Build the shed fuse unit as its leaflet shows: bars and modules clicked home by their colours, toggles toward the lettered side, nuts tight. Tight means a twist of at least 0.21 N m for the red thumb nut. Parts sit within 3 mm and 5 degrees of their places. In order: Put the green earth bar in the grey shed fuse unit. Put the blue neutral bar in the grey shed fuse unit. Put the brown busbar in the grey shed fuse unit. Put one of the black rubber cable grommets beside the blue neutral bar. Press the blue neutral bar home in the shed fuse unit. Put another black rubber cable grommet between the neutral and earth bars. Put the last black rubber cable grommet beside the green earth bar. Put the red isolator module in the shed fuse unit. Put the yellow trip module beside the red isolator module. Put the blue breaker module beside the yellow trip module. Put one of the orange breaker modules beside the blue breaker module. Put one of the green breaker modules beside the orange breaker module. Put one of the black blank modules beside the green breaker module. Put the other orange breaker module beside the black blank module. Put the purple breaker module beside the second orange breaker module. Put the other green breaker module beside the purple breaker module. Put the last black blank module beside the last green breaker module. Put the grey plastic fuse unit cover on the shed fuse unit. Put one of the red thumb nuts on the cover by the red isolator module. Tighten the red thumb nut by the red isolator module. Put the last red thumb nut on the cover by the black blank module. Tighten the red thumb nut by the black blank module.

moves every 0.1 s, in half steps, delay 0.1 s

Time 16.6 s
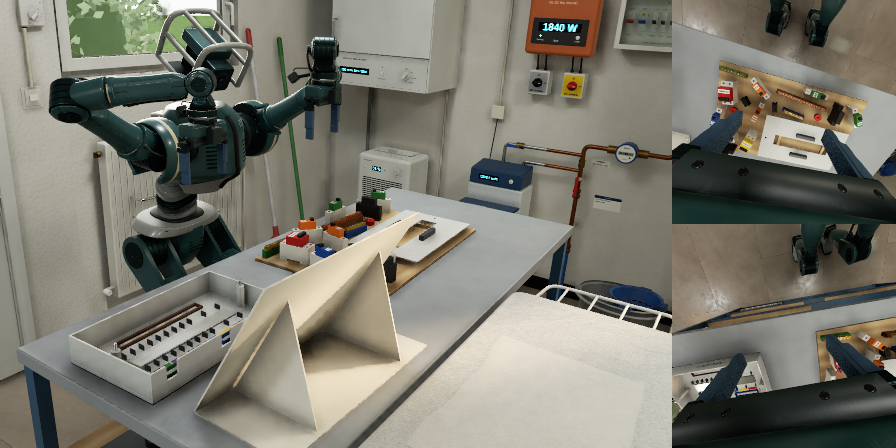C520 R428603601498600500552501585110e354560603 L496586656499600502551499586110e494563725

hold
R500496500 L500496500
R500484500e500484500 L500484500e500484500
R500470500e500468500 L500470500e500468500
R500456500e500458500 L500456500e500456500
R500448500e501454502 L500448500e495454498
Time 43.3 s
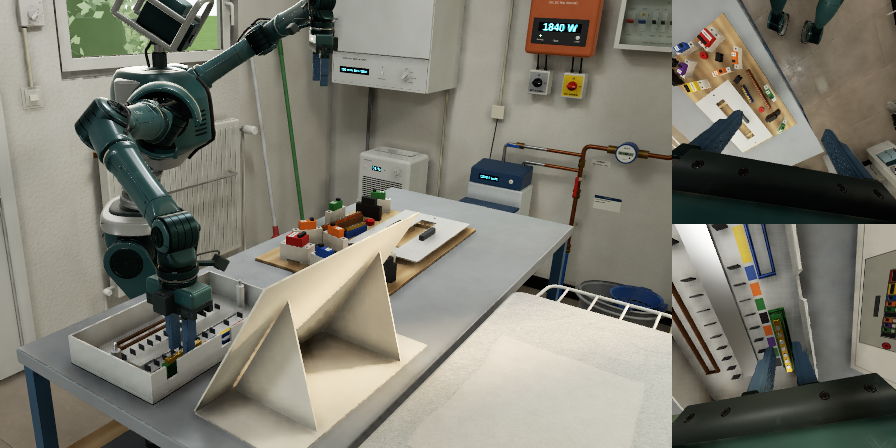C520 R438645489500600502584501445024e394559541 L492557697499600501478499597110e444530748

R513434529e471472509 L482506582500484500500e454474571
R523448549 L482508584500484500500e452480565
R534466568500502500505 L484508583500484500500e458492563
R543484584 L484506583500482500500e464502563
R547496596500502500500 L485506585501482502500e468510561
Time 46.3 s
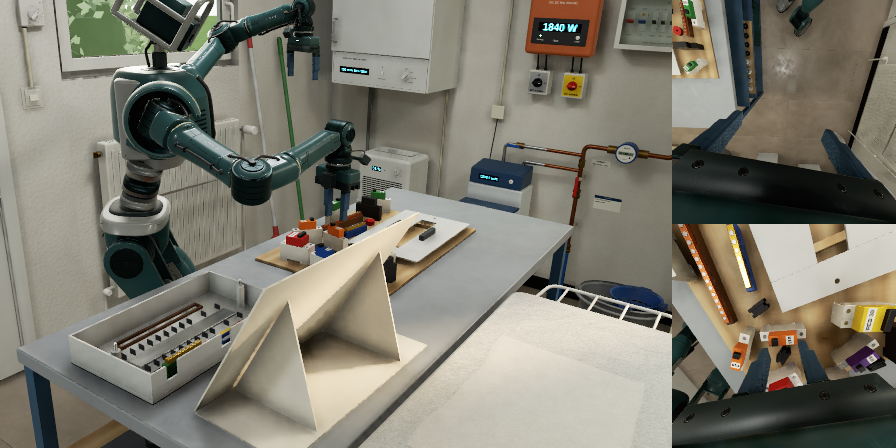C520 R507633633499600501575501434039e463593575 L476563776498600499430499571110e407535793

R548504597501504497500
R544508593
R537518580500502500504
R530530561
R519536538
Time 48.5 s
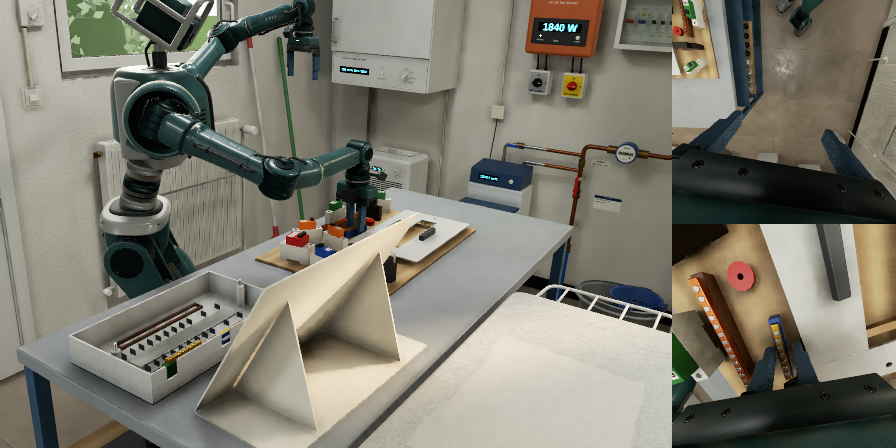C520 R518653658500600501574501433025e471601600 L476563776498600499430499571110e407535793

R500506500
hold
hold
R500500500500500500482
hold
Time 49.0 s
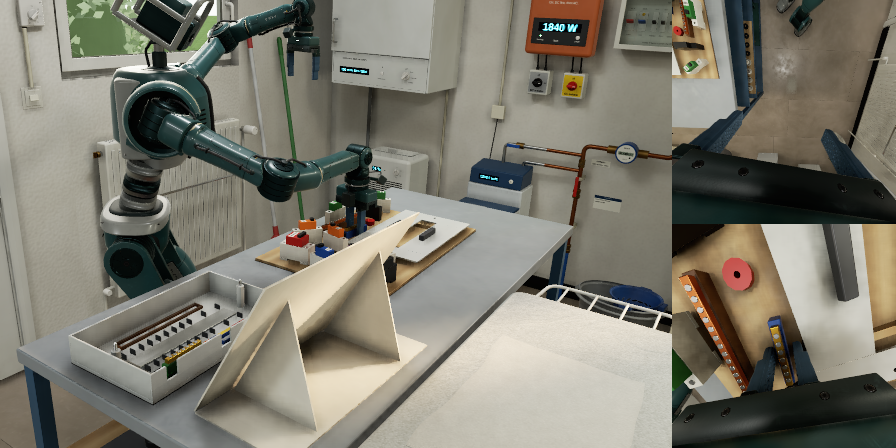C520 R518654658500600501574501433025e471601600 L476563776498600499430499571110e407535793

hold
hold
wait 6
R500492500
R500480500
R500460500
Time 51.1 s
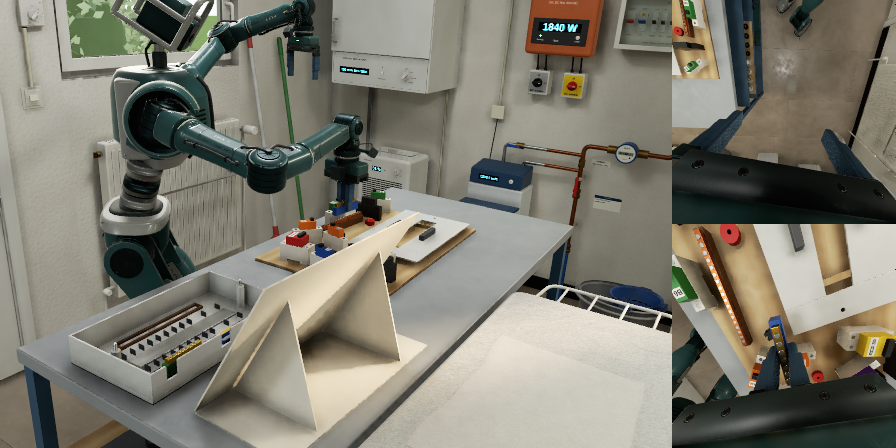C520 R507631635500600502576501435013e462590573 L476563776498600499430499572110e407535793

R457502399500496500500
R457502397
R457502397498496501500
R456500395
R455498397501498502500
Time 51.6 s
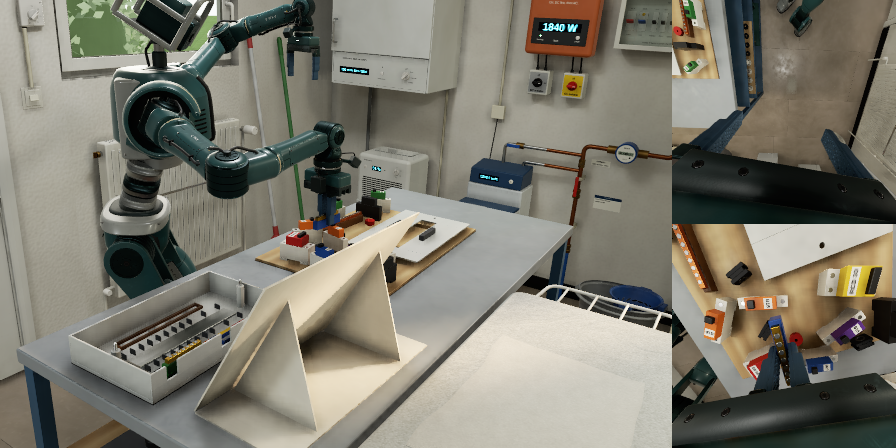C520 R496632608501600501578500438013e443585553 L476563776498600499430499571110e407535793

R455498399501498502500
R455500399500496500500
R455500399500496500500
R455500397
R455498397500498500500
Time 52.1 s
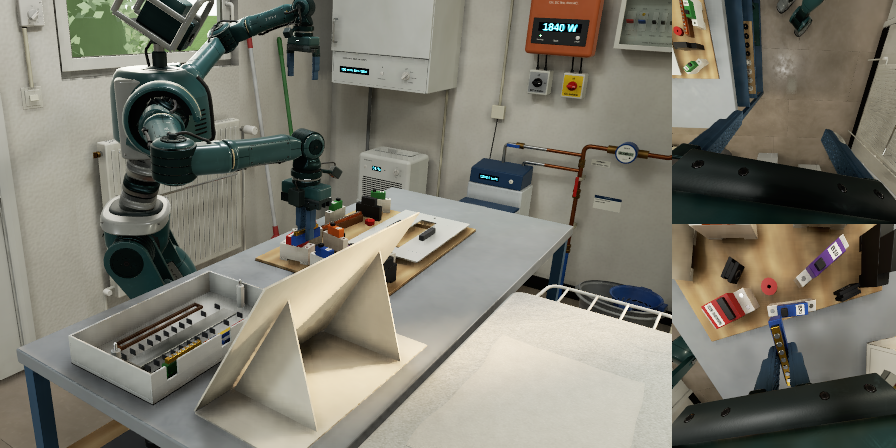C520 R484631581500600502580501440013e419573542 L476563776498600499430499571110e407535793

R455500399498496501500
R457500399
R457500399500496500500
R455498399e437466503
R455500397500498500500
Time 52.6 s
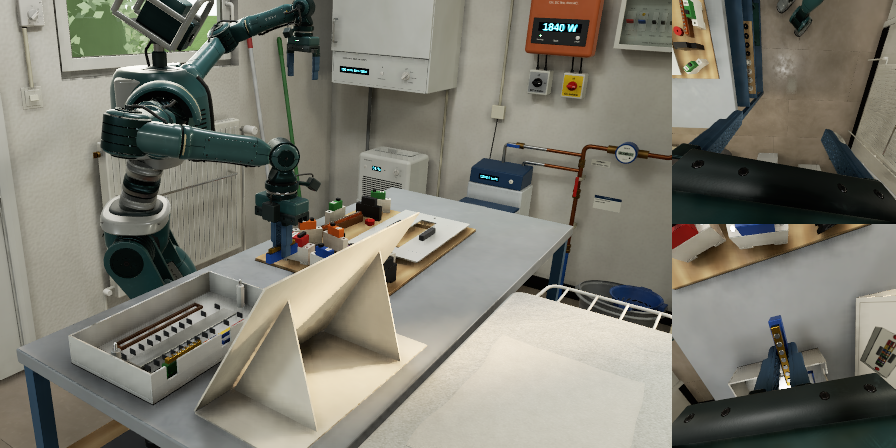C520 R473631555500600502582501442013e400561540 L476563776498600499430499571110e407535793

R458500400500498500500
R457502399498496501500 L500500500
R457504403498496501500
R459508409
R465518425500498500500
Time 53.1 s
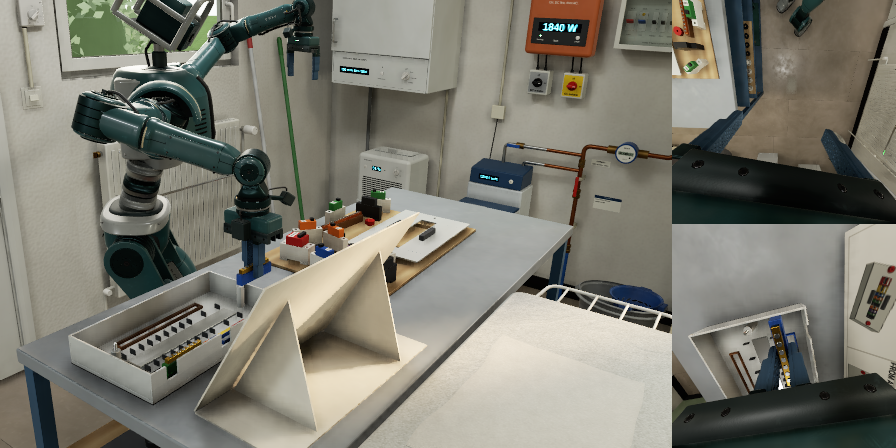C520 R461632529500600501583501444013e391556542 L476563776498600499430499571110e407535793

R476528447
R487536471
R495544487
R501546497
R502546499
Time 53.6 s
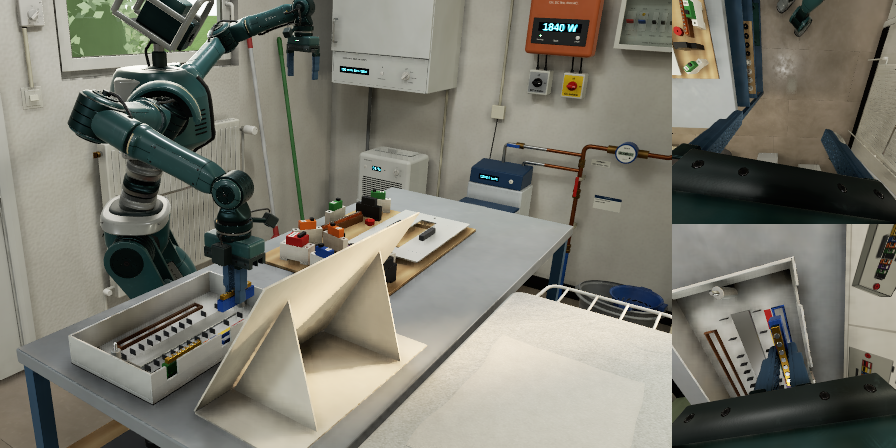C520 R457641519500600502583501445013e393558541 L476563776498600499430499571110e407535793

R500542500e511516496
R500536500
R501526502
R498516501
hold
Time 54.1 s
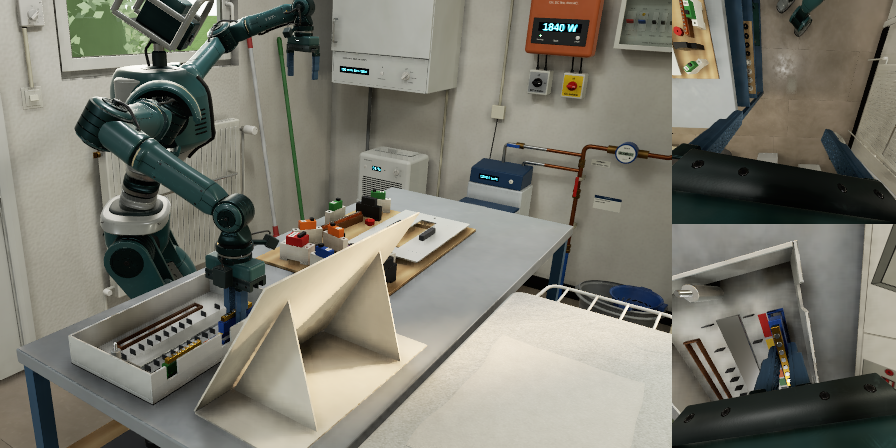C520 R457650519500600501583501445013e396560541 L476563776498600499430499571110e407535793

hold
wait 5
R500500500
R500502500500498500500
R503506501
R503508501
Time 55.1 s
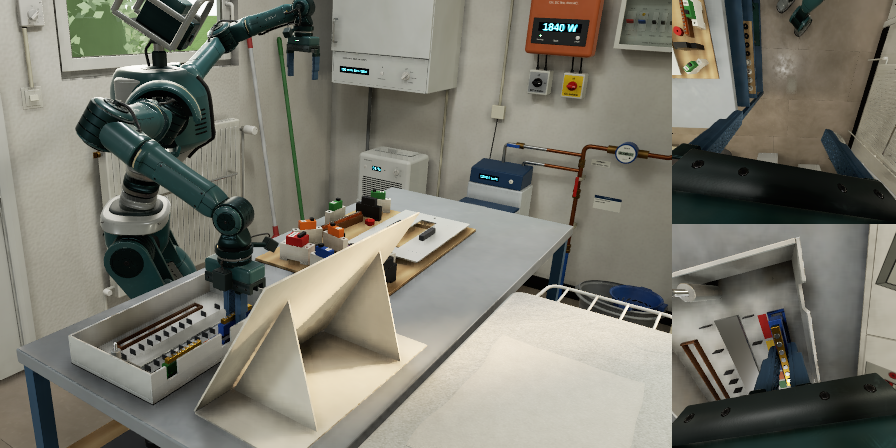C520 R457651519500600502584501446013e396561541 L476563776498600499430499571110e407535793

R500506500
R497506499
R500508500
R500510500
R500510500
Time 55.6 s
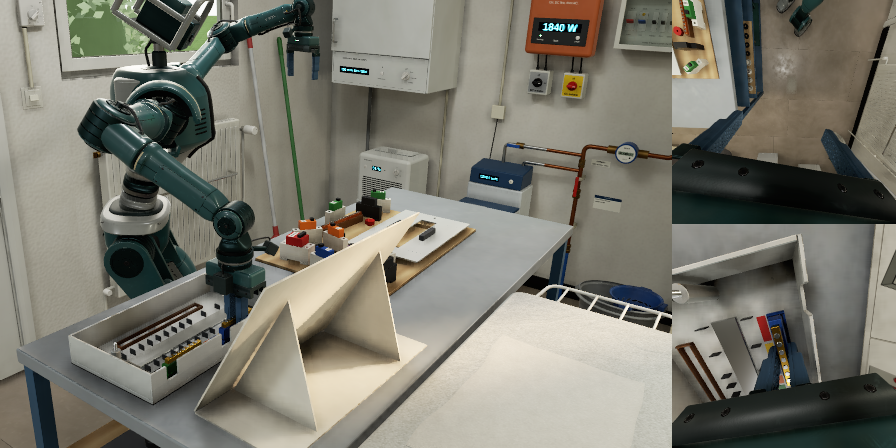C520 R457653519500600502584501446013e397561540 L476563776498600499430499571110e407535793

R500510500
R500510500
R500510500
R500512500
R500514500
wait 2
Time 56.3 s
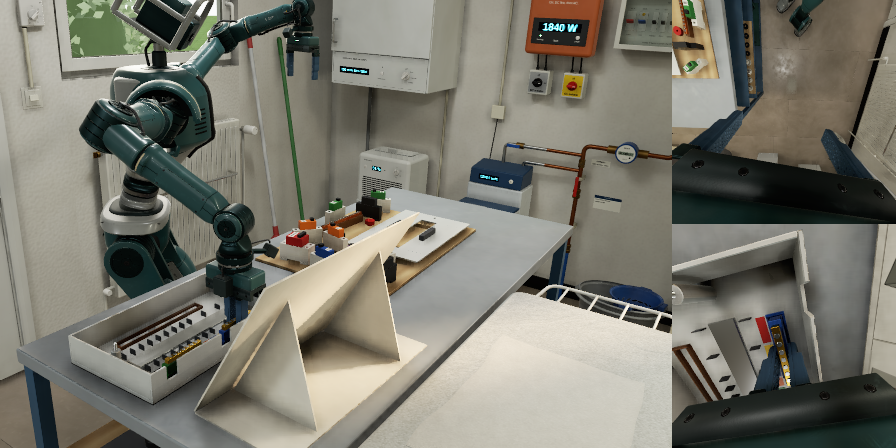C520 R457654519500600502584501445013e397561540 L476563776498600499430500571110e407535793

R500512500
R500510500
R500504500
R500500500
R500498500
R500496500
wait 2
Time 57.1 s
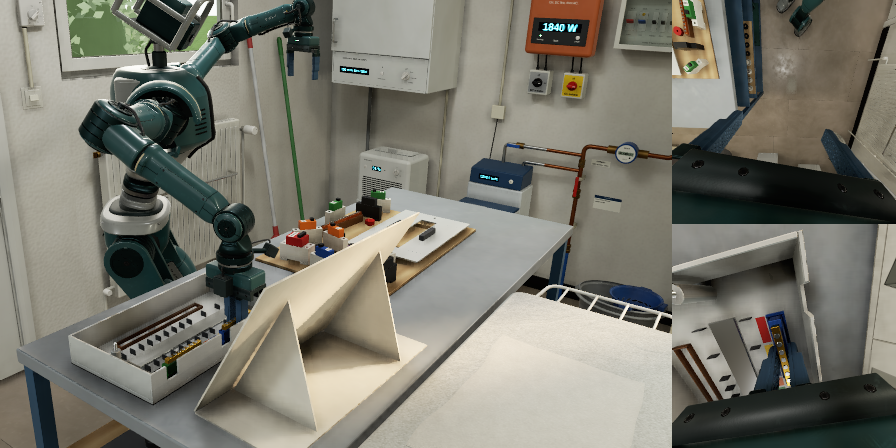C520 R457654519500600502584501446013e397561540 L476563776498600499430499571110e407535793

hold
hold
hold
R500498500
hold
R500496500
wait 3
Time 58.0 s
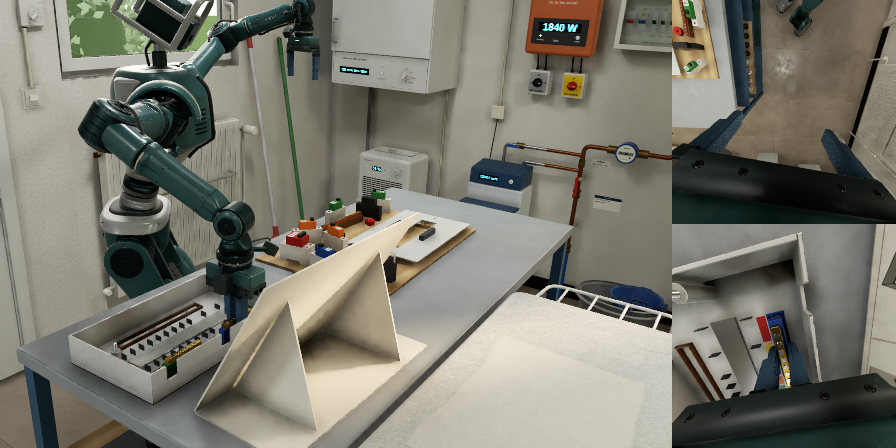C520 R457653519500600502584501446013e397561540 L476563776498600499430499571110e407535793

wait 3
R500498500
R500494500
R500492500
R500490500
R500492500
R500494500
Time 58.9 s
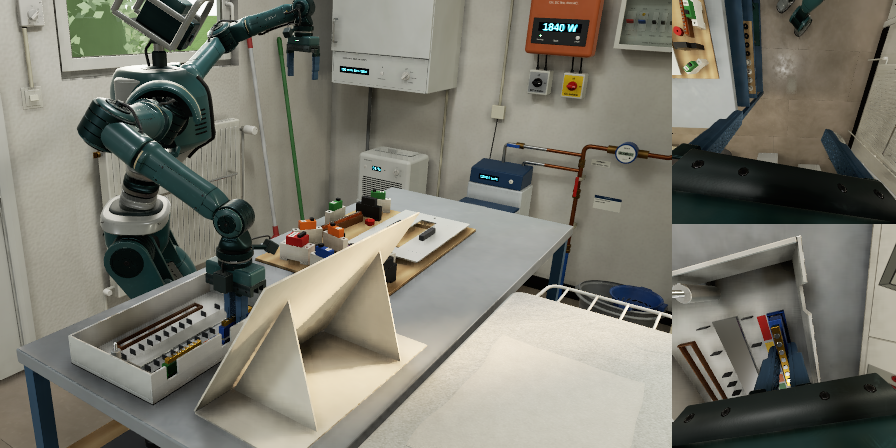C520 R457651519500600501584501446013e396560541 L476563776498600499430499571110e407535793

hold
R501502502
R501508502
R500510500
R499512498
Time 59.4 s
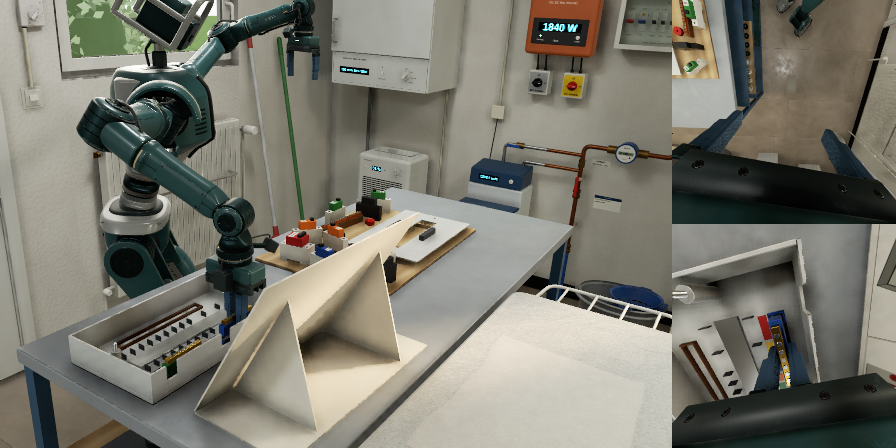C520 R457652519500600502584501446013e397561541 L476563776498600499430499571110e407535793

R500512500
R500512500
R500512500
R500512500
R500514500
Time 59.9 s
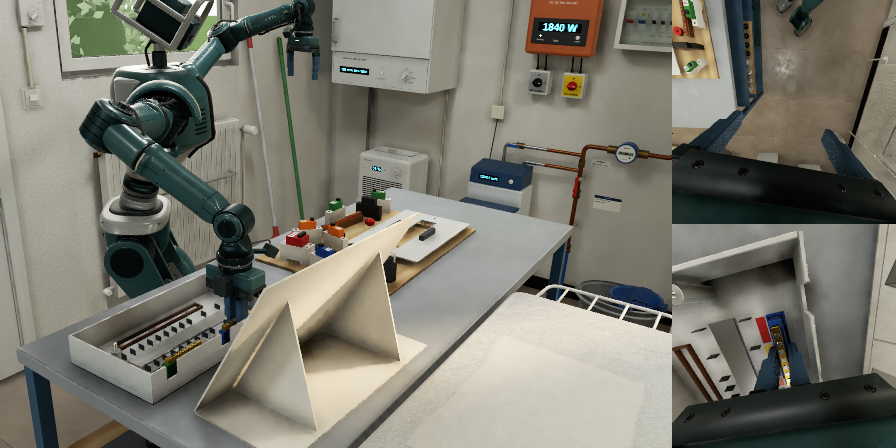C520 R457654519500600501584501445013e398561540 L476563776498600499430499571110e407535793

R500516500
R500518500
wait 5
R500516500
hold
R500512500
R500508500
R500504500
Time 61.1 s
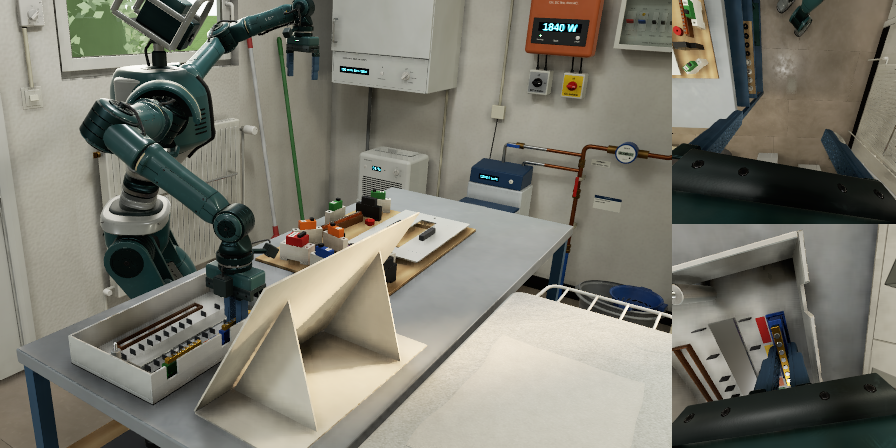C520 R457654519500600502584501445013e398561540 L476563776498600499430500571110e407535793

R500500500
R500498500
R500496500
hold
hold
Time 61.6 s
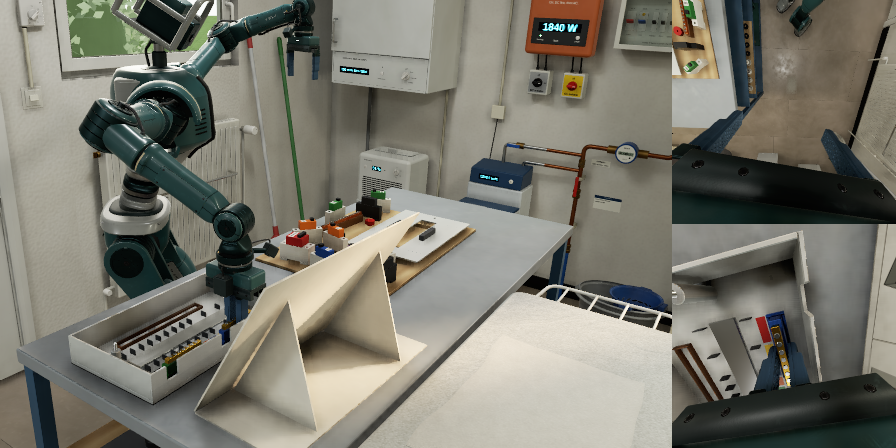C520 R457654519500600502584501446013e397561540 L476563776498600499430499571110e407535793

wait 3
R500496500
R500492500
R500482500
R500474500
R500470500
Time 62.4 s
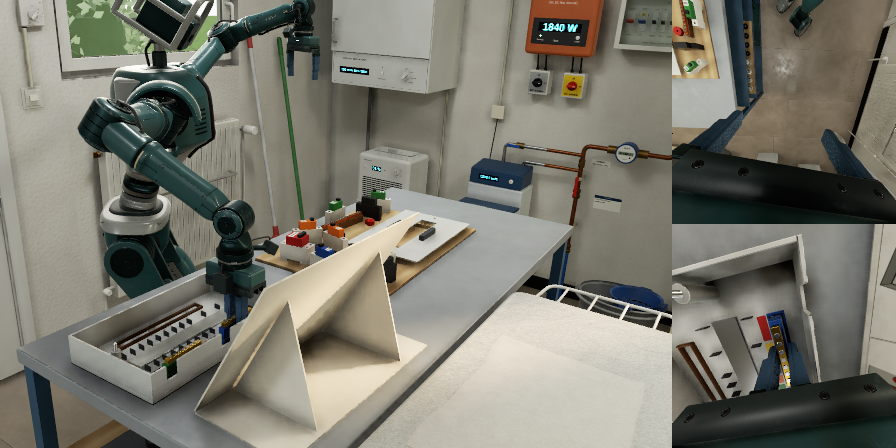C520 R457651519500600501584501446013e396560541 L476563776498600499430499571110e407535793

R500472500e488500502
R500478500
R500486500
R502494499
R500504500
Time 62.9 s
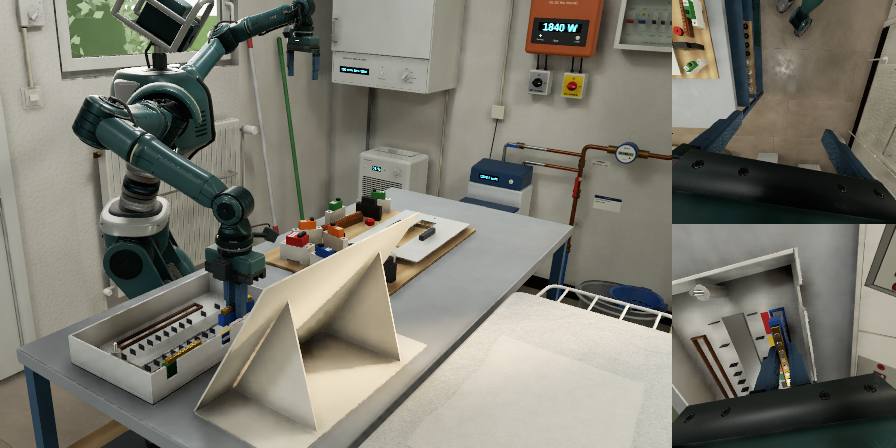C520 R457645519500600501584501446013e394559541 L476563776498600499430499572110e407535793

R500514500
R500520500
R500522500
R500522500
R500520500
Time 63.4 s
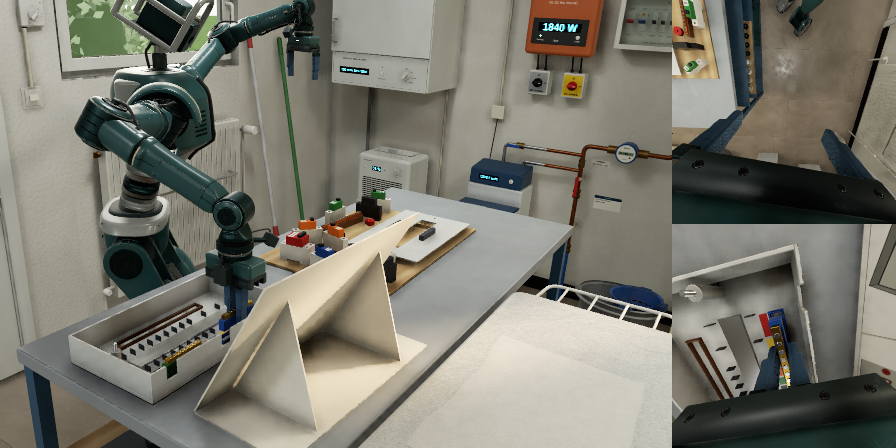C520 R457650519500600502584501446013e396560541 L476563776498600499430499571110e407536793

R501516502
R501512502
R500510500
R499510498
R498510501
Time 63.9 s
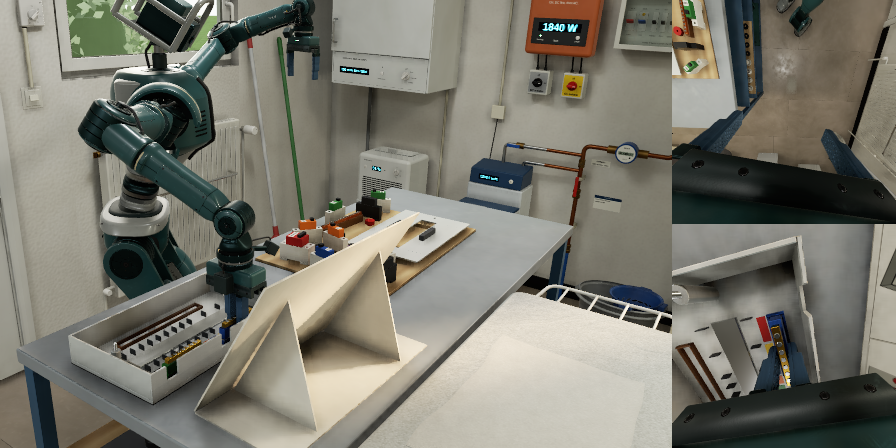C520 R457653519500600502584501446013e397561541 L476563776498600499430499571110e407536793

R500512500
R500512500
R500516500
R500518500
R500520500
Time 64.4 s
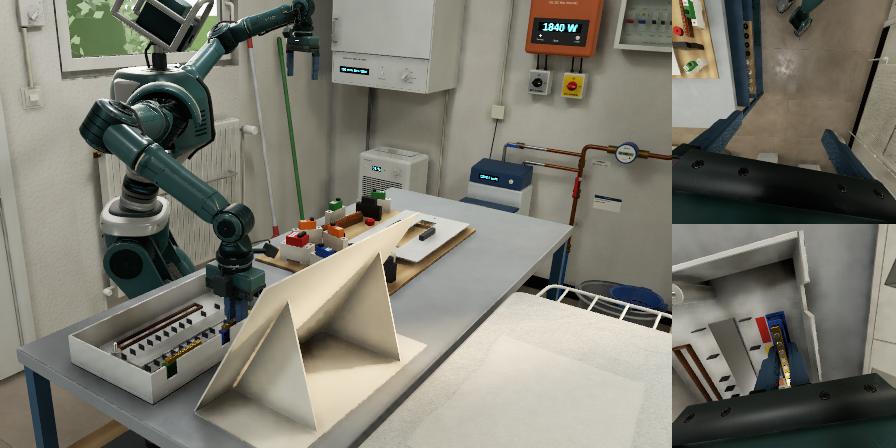C520 R457654519500600501584501446013e398562541 L475563776498600499430500571110e407535793

R500522500
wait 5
R500520500
R500518500
R500514500
R500510500
R500506500
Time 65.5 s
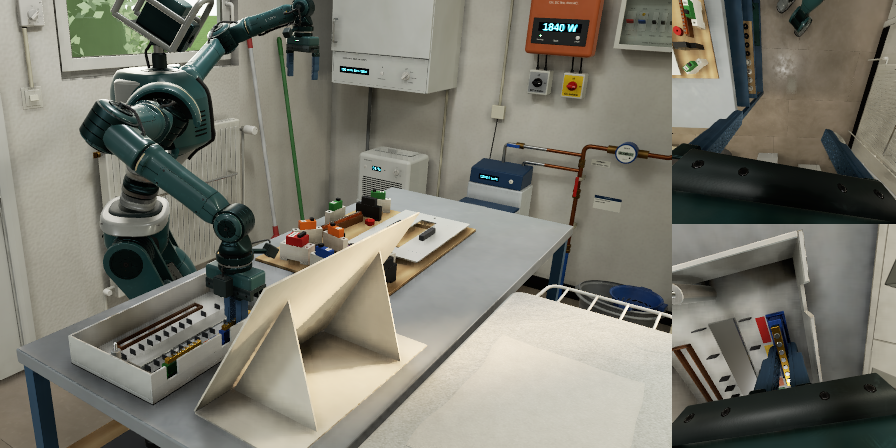C520 R457654519500600501584501446013e397562541 L476563776498600499430499571110e407536793

R500504500
R500500500
hold
R500500500
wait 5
R500498500
hold
hold
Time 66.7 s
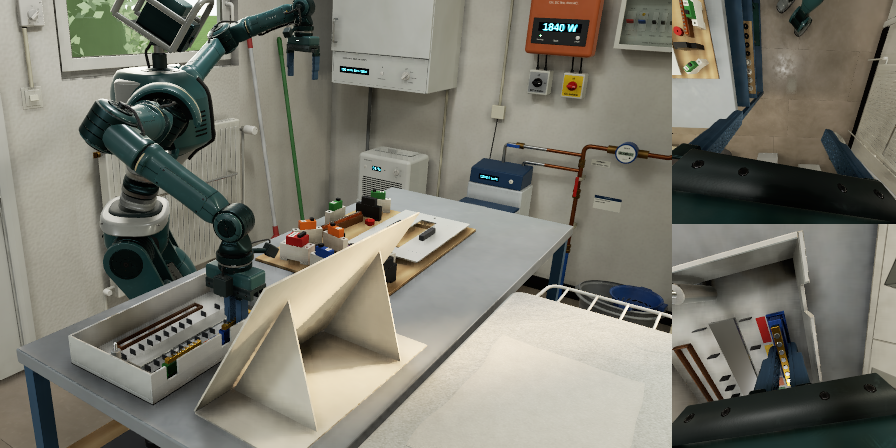C520 R457654519500600502584501446013e397561541 L476563776498600499430499571110e407536793

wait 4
R500496500
R500488500
R500478500
R500470500
R500462500
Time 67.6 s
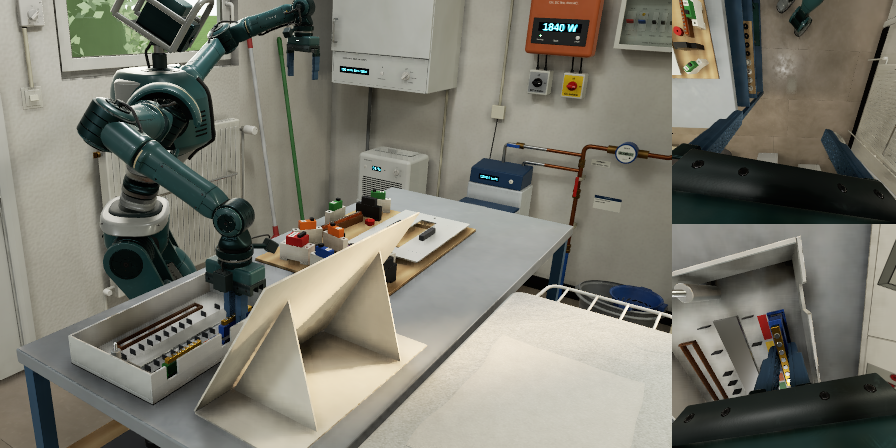C520 R457650519500600501584501446013e396560541 L476563776498600499430499571110e407536793

R500458500
R500458500e484496502
R501464502
R500474500
R500484500
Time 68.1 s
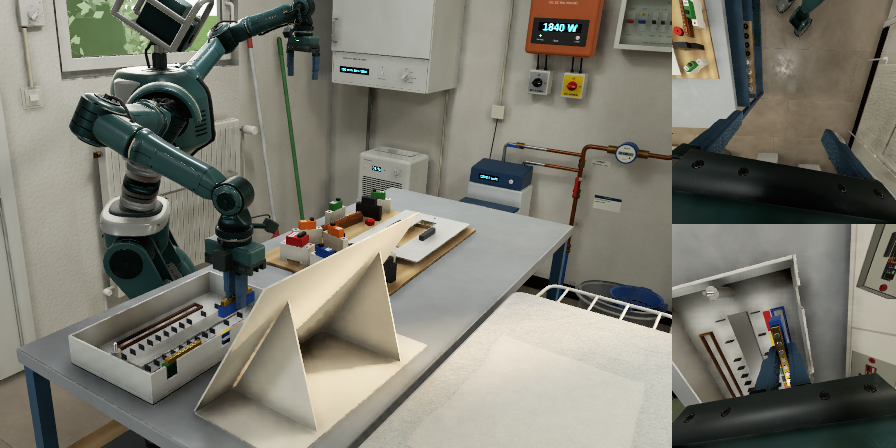C520 R457640519500600501584501446013e392558542 L476563776498600499430499571110e407535793

R500496500
R500508500
R500518500
R500526500
R500530500
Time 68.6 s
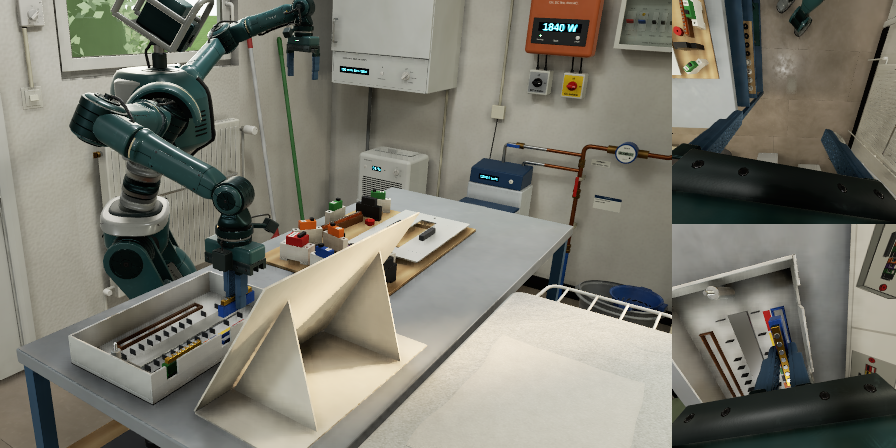C520 R457643519500600502584501446013e393559541 L476563776498600499430499571110e407535793

R500534500
R500534500
R500530500
R500522500
R500516500
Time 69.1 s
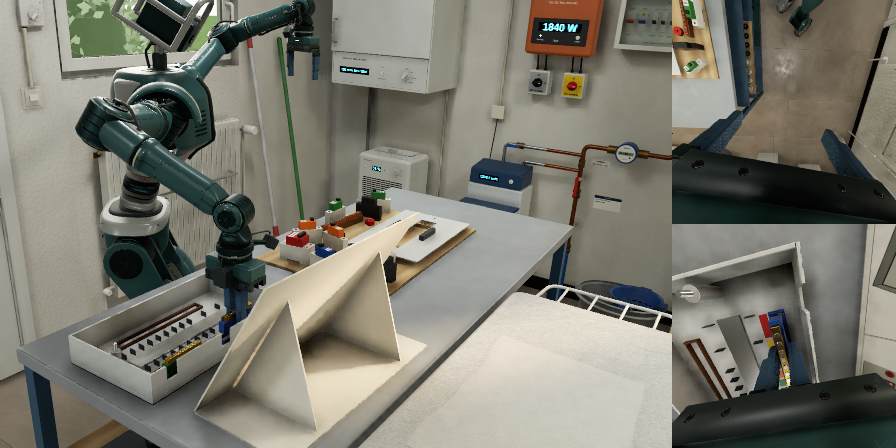C520 R457651519500600502584501446013e396560541 L476563776498600499430499571110e407535793

R500510500
R500508500
R500508500
R500510500
R500508500
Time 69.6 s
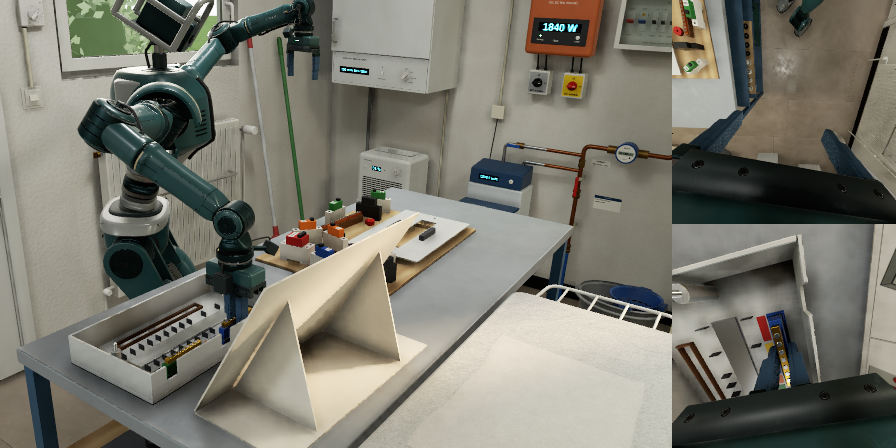C520 R457653519500600502584501446013e397561541 L476563776498600499430499571110e407535793

R500508500
R500508500
R500510500
R500512500
R500516500
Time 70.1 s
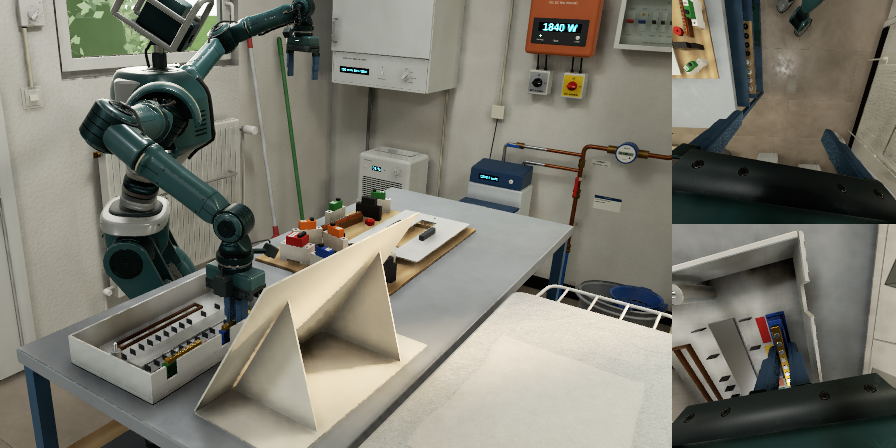C520 R457654519500600501584501446013e397561541 L476563776498600499430500571110e407535793

R500520500
R500522500
R500524500
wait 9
R500522500
R500520500
R500518500
R500514500
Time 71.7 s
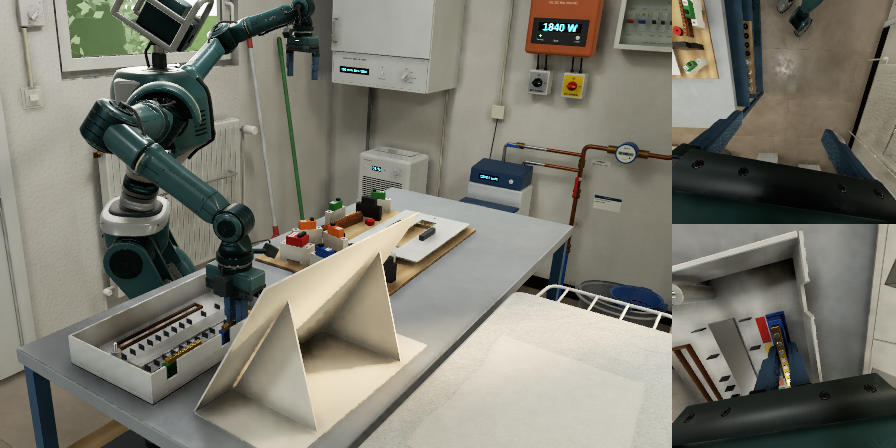C520 R457654519500600501584501445013e398562541 L475563776498600499430500571110e407535793

R500512500
R500508500
R500504500
R500502500
R500500500
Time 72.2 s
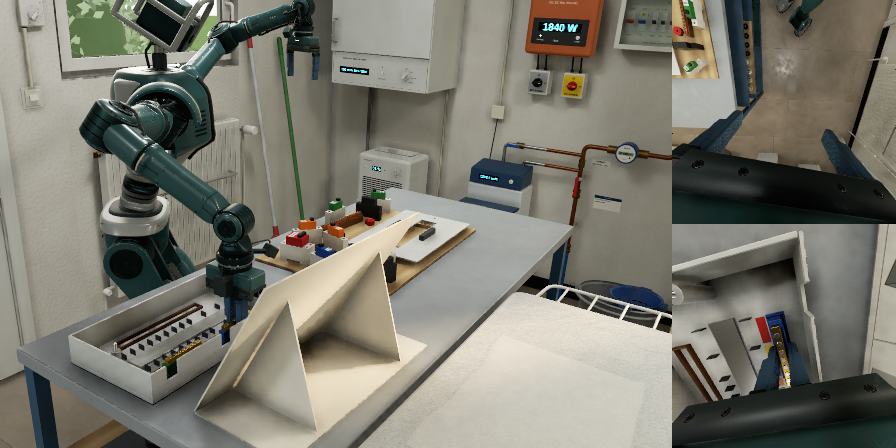C520 R457654519500600501584501446013e397561541 L476563776498600499430499571110e407535793

hold
R500500500
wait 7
R500500500500502500514
R500500500500502500507
R500500500500500500500
hold
